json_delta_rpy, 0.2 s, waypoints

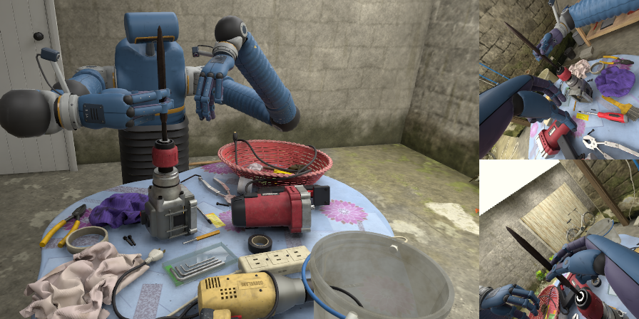R 1052 -32 1053, -53 85 2, 85 53 3, 9, tips 14 29 144, 23 54 142, 5 53 142, -9 35 57. L 898 98 971, 14 -8 -99, -85 50 -17, 46, tips 15 -11 144, 23 -71 142, 6 -72 142, -9 -31 70. Camera 1753 -85 1203, -88 28 -38, 28 96 4

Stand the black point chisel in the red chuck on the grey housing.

{"right": {"position": {"x": -2.0, "y": 0.9, "z": 0.1}, "rotation": {"roll": 0.0, "pitch": 0.1, "yaw": -0.1}, "grip": 0.00, "thumb": {"thumb_x": 1.1, "thumb_y": 30.0, "thumb_z": -4.0}, "index": {"index_x": -2.1, "index_y": -16.0, "index_z": -7.0}, "middle": {"middle_x": 0.1, "middle_y": -14.1, "middle_z": -7.3}, "ring": {"ring_x": 0.1, "ring_y": -1.3, "ring_z": 1.5}}, "left": {"position": {"x": -1.1, "y": 0.2, "z": -0.6}, "rotation": {"roll": 0.0, "pitch": 0.1, "yaw": -0.4}, "grip": 0.40, "thumb": {"thumb_x": 0.1, "thumb_y": -0.4, "thumb_z": 0.0}, "index": {"index_x": -0.1, "index_y": -0.3, "index_z": -0.1}, "middle": {"middle_x": 0.1, "middle_y": -0.5, "middle_z": -0.1}, "ring": {"ring_x": 0.0, "ring_y": 0.3, "ring_z": 1.0}}}
